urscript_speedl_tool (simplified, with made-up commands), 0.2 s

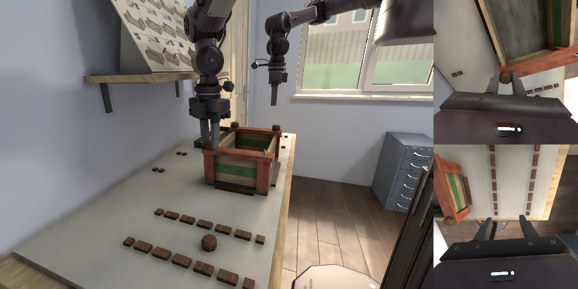R 237 126 855, 0 100 0, 29 0 96, 60. L -23 185 523, 0 100 0, 71 0 -70, 26. Camera 323, -1 34 94, 100 3 0

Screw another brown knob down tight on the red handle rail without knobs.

right: speedl(in_tool([0.001, -0.002, 0.000, 0.00, 0.00, 0.00]), a=5)
right: rq_move(116)
left: speedl(in_tool([0.000, 0.000, 0.000, 0.00, 0.00, 0.00]), a=5)
left: rq_move(167)
